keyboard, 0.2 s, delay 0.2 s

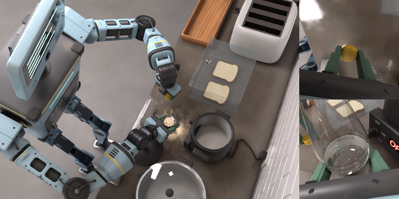R -15 1288 539, 66 48 58, 65 0 -76, 62. L -23 1290 670, 0 100 -1, 71 -1 -71, 31. Camera 1367, -8 89 45, 100 9 0

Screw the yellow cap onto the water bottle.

R> x10 L> a4 r43 s4 x31
